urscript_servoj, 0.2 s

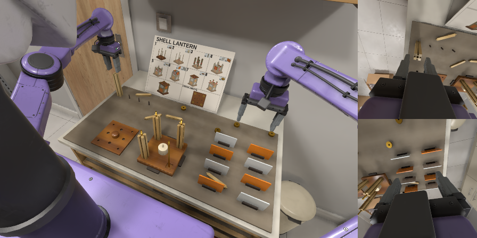R joints 141 38 48 92 -20 -102 70, 515 -217 217, 0 0 -100, 0 -100 0, 94. L joints 112 35 58 34 -25 -116 34, 637 449 173, 0 0 -100, 0 -100 0, 40. Torso joints 725. Base. Camera 39 -136 626, 65 26 -71, 40 -92 3
servoj([2.4666, 0.6547, 0.8378, 1.6137, -0.3464, -1.7883, 1.2203]) # right
rq_move(0) # right
servoj([1.9610, 0.6134, 1.0054, 0.5962, -0.4445, -2.0325, 0.5875]) # left
rq_move(146) # left
set_torso([0.725])
set_base([0.000, 0.000, 0.0000])

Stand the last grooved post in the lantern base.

servoj([1.9604, 0.6260, 1.0022, 0.6247, -0.4567, -2.0105, 0.5798]) # left
